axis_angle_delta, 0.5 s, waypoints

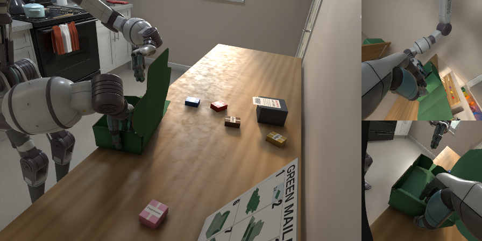R 663 -176 892, 0 0 -100, -16 99 0, 50, tips 21 23 153, 30 93 155, 6 93 155. L 533 173 962, 29 -51 -81, -5 84 -54, 0, tips 21 -47 153, 29 -65 154, 6 -65 154. Base. Camera 1086 -780 1416, -29 80 -52, 92 38 7

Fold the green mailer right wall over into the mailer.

right position: 0.0 0.0 0.0; gripper: 1.4; thumb: 0.3 1.9 0.0; index: 0.2 -2.1 -0.3; middle: -0.1 -1.9 -0.4
left position: 0.0 0.0 0.0; gripper: 0.1; thumb: 0.4 -3.3 -1.4; index: -0.1 2.1 -1.0; middle: 0.0 1.1 -0.5
base: 0.0 0.0 0.0
